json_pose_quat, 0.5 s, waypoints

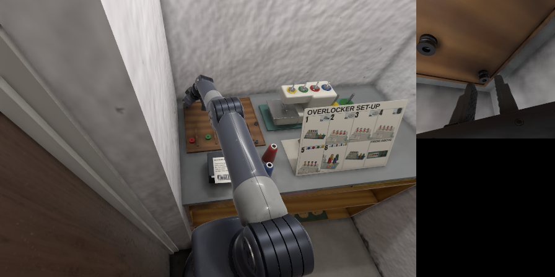R 818 152 40, 38 37 -85, -69 72 0, 28. Base. Head -7 54. Camera 15 145 817, 58 -7 -81, -13 -99 0
{"arm": {"position": [0.818, 0.152, 0.040], "rotation": [0.254, -0.360, 0.892, 0.103], "gripper": 0.028}, "base": [0.000, 0.000, 0.000], "head": [-0.127, 0.942]}

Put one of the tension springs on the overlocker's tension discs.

{"arm": {"position": [0.818, 0.152, 0.026], "rotation": [0.255, -0.356, 0.893, 0.105]}, "base": [0.000, 0.001, 0.000], "head": [-0.126, 0.941]}
